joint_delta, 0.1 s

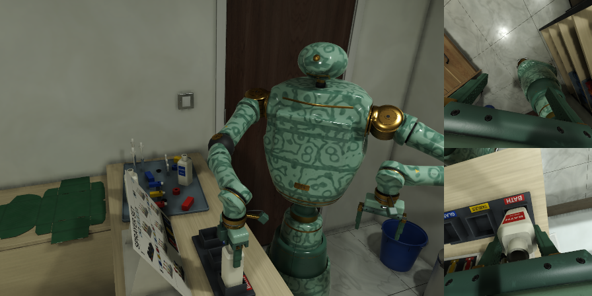R joints 78 8 -75 48 105 -109 -62, 590 -96 990, 0 0 -100, 70 71 0, 55. L joints 47 74 -62 144 103 -108 101, 270 282 991, 0 0 -100, 0 -100 0, 110. Torso joints 408. Base. Camera 1286 196 1694, -82 -39 -42, -44 90 1

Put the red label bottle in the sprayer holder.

R487496499490482520485490 B500500500
